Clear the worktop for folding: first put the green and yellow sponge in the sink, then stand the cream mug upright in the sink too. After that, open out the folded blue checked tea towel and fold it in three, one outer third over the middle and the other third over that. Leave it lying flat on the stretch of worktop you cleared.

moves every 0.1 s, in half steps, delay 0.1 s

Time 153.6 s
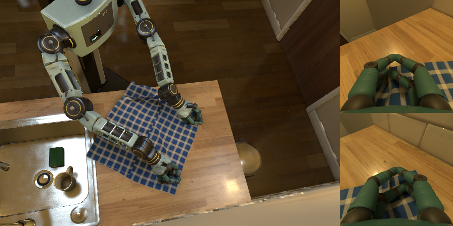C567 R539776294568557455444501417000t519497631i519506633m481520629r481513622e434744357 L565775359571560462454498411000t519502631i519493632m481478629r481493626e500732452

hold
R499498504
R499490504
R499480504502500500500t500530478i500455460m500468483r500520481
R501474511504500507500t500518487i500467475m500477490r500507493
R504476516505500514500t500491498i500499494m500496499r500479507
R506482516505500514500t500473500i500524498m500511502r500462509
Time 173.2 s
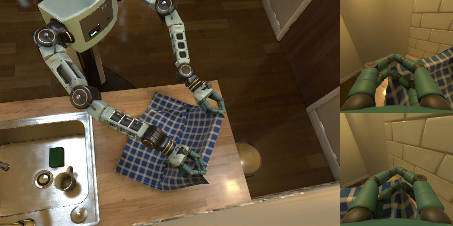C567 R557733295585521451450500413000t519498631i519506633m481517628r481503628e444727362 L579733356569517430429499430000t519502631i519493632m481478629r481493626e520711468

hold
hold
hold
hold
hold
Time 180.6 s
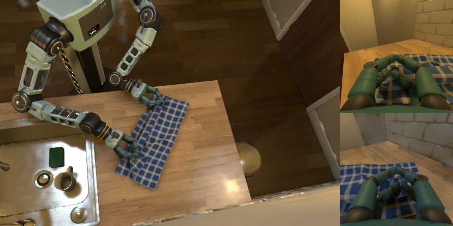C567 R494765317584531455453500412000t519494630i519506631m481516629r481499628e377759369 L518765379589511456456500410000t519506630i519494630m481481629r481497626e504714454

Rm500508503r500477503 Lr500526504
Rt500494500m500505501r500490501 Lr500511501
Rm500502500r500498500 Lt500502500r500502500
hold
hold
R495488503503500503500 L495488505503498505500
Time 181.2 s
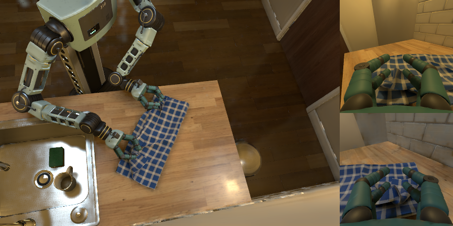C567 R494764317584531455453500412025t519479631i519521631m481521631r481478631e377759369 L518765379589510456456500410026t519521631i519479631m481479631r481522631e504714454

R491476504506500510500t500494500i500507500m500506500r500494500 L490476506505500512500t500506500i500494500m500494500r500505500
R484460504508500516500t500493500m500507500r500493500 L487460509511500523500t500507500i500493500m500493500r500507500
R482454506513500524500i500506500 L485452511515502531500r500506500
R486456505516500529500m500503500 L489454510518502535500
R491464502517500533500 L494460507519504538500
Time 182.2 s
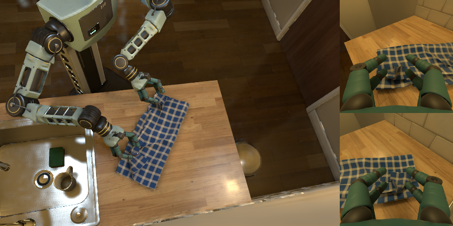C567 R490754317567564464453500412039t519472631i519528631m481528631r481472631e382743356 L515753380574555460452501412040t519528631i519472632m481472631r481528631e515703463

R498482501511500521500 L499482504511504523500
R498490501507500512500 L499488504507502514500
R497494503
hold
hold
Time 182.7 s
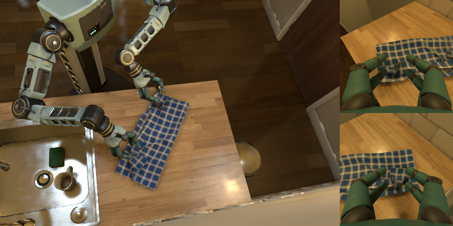C567 R490751317559574468453500412039t519472631i519528631m481528631r481472631e389740353 L514751381565567463450500413040t519528631i519472632m481472631r481528631e517701466

hold
hold
hold
R500498502 L501500502
L501502502
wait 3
R501498504t500494500i500506500m500506500r500494500 L505504487502504500500t500505500i500494500m500494500r500505500
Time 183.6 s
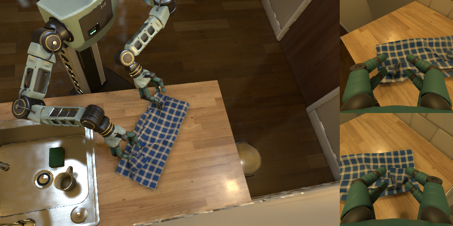C567 R490751317559574468453500412039t519472631i519528631m481528631r481472631e389740353 L515751381565567463450500413040t519528631i519472632m481472631r481528631e517702466

R503500505501498502500t500488500i500512500m500512500r500488500 L514508468504506501500t500512500i500488500m500488500r500512500
R507502504 L528518439507512504500
R509504504503498503500 L539524417509516504500
R512504503505498503500 L543538410511520505500
R515504506505496503500 L541552419509520504500
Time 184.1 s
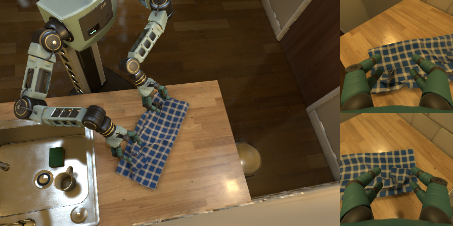C567 R491752317558575470454501411062t519461631i519539632m481539631r481461631e391741353 L519755370561570462445503417062t519539631i519461632m481461631r481539631e514704463

R517506506507494506500 L532570446507518506500
R521506507507494506500 L520582470505514505500
R525508508508494508500 L500578494504510507500
R527508509508494508500 L481566510504504507500
R527508509510494509500 L462542521506500510500
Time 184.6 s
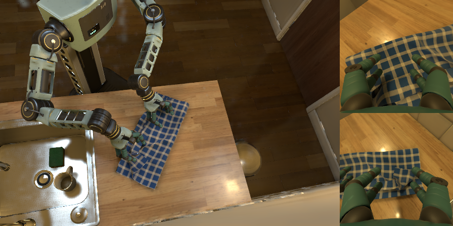C567 R495754318556579476457503410063t519460631i519539631m481540631r481460631e397742352 L524770360554575461436506423063t519540631i519460632m481460631r481540631e508714456

R527508507510494509500 L448522526508496510500
R529510507510492509500 L440508533509494513500
R529510507510492509500 L441502539511494513500
R531512508510492509500 L445500546509494513500
R533512510510492509500 L452500554510494511500
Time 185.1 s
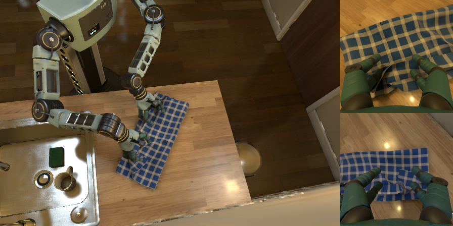C567 R501756319551585486461508408063t519460631i519539631m481540631r481460631e407741352 L513774366548581467438505422063t519540631i519460632m481460631r481540631e508715457

R533512510510494509500 L454500561510494511500
R531510510510494509500 L459500564510494511500
R527508507510494509500 L468500570508494510500
R523508508509494506500 L478500573508492510500
R521508507507494506500 L487498575506492508500
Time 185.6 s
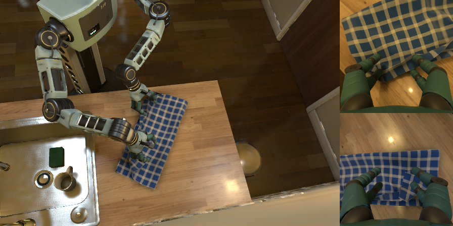C567 R507759320546589495465513407063t519460631i519539631m481540631r481460631e417740353 L504775378544586473441505420063t519540631i519460632m481460631r481540631e513714460

R518510509505496505500 L492492574506494508500
R513516505 L498474565505494505500
R509524504501498502500 L499456553
R503526503 L501448539
R500522502 L501454527
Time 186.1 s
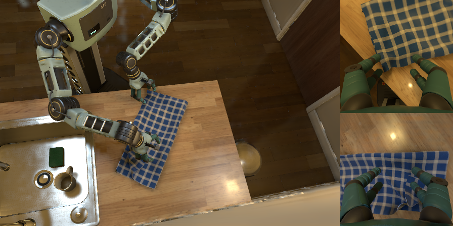C567 R511763321543590500467515407063t519460631i519539631m481540631r481460631e422739354 L503770392541588477444505417063t519540631i519460632m481460631r481540631e520711468

R499514504 L502468515
L502484509502500500500
R499502504
hold
hold
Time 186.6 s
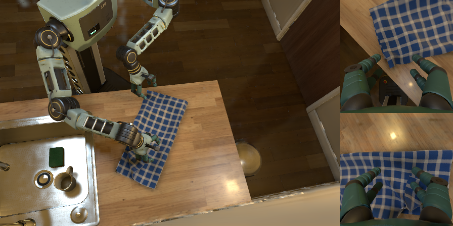C567 R511766321543590500468515407063t519460631i519539631m481540631r481460631e422740354 L503765394541589478444505417063t519540631i519460632m481460631r481540631e522708470

hold
R495498503495502503500
R491498502490506506500 L500498502
R483500502480510514500
R479502503471512518500
R477502502466514522500
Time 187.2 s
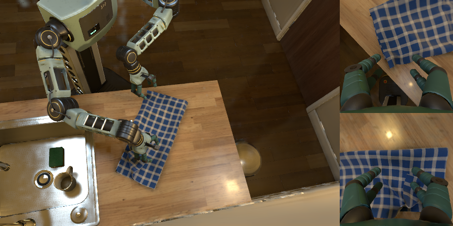C567 R509766321539592492464507407063t519460631i519539631m481540631r481460631e421740354 L503765394541589478444505417063t519540631i519460632m481460631r481540631e522708470

R475502502464516522500
R473502501466516522500
R473508500468516523500
R470518495473512518500e501508502
R470528486480508514500
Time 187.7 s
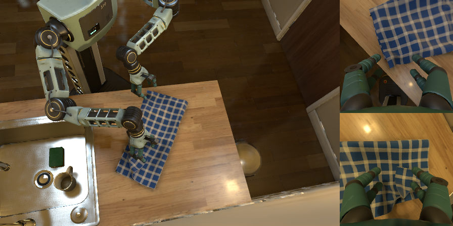C567 R503767320522591466455478413063t519460631i519539631m481540631r481460631e419739353 L503765394541589478444505417063t519540631i519460632m481460631r481540631e522708470

R467530475
R466526465
R463518458498502501500
R462508453
R460502453
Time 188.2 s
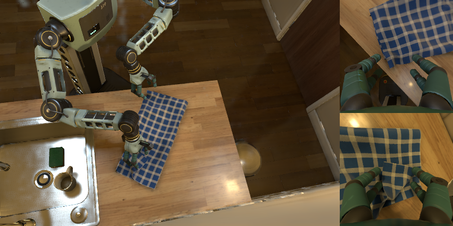C567 R496773313517590459454471416063t519460631i519539631m481540631r481460631e415741353 L503765394541589478444505417063t519540631i519460632m481460631r481540631e522708470

R457498456500500500500
R455498458
R450496459
R448496462
R445496466
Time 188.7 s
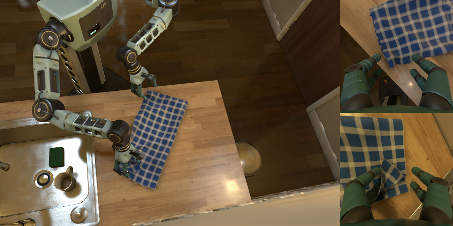C567 R487773303517590459454471416063t519460631i519539631m481540631r481460631e408739351 L503765394541589478444505417063t519540631i519460632m481460631r481540631e522708470

R442496467
R440496467
R440496469
R440494469
R440490467
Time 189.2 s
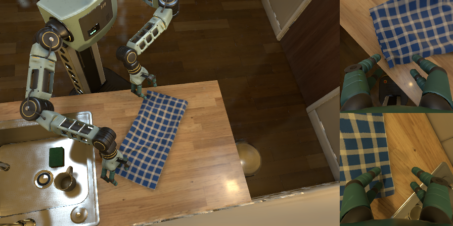C567 R475773295517590459453471416063t519460631i519539631m481540631r481460631e398736350 L503765394541589478444505417063t519540631i519460632m481460631r481540631e522708470

R444482468
R456462470e484488498
R467444475
R480440481
R488446489
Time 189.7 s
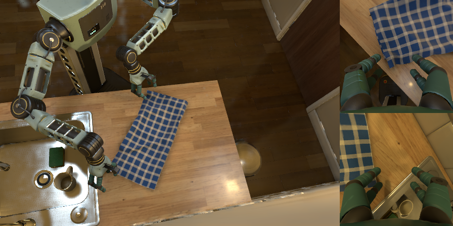C567 R466766288517590459454471416063t519460631i519539631m481540631r481460631e392733350 L503765394541589478444505417063t519540631i519460632m481460631r481540631e522708470

R493464494
R496482499
hold
hold
hold
R500482508t500488500i500512500m500512500r500489500 L498484508t500512500i500488500m500488500r500512500
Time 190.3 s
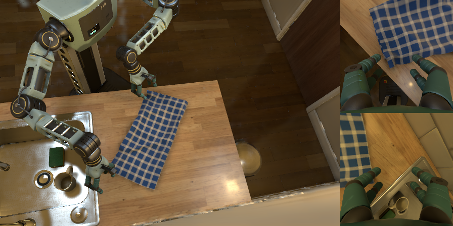C567 R465761287517590459453471416063t519460631i519539631m481540631r481460631e393731349 L503765394541589478444505417063t519540631i519460632m481460631r481540631e522708470

R499464512t500482500i500519500m500518500r500482500 L497466512t500518500i500482500m500482500r500518500
R495434519t500484500 L497434520
R493408529i500510499 L498410526i500490499
R491388543 L497392536
R488382557m500502500 L500386543m500498500r500502500
